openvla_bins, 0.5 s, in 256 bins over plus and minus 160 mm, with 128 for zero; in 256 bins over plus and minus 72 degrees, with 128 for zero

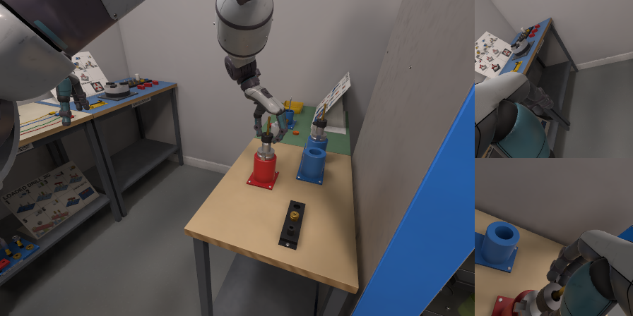R 108 -83 821, -3 86 51, 79 33 -52, 48, tips 22 24 153, 34 92 155, 9 92 155. L -520 -147 747, -2 86 51, 20 50 -84, 119, tips 21 13 152, 30 -130 154, 6 -130 154. Base. Camera 538, 2 -86 -51

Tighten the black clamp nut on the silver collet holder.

128 128 128 130 39 76 103 128 128 128 128 128 128 128 128 128 128 128 128 128 128 128 255 128 128 128 128 128 128 128 128 128 128 128 128
